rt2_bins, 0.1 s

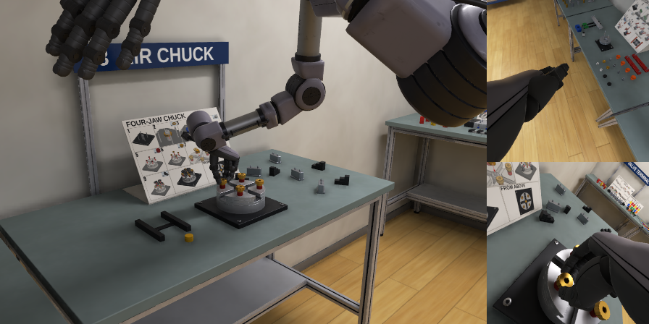R 227 -431 953, 1 -1 -100, -82 -57 0, 19, tips 11 30 123, 22 63 125, 5 64 125, -12 43 56, -28 40 51. L 448 330 1402, -5 -50 -87, -78 -52 35, 29, tips 55 -104 74, 30 -143 97, 5 -154 102, -20 -144 98, -44 -120 88. Base. Camera 452 823 1410, -22 -93 -30, -97 23 1

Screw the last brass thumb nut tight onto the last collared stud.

0 128 128 128 127 130 126 247 129 129 128 128 128 128 128 128 128 128 128 128 128 128 128 128 128 128 128 128 128 178 128 128 128 128 128 128 128 128 128 128 128 128 128 126 125 128 128 128
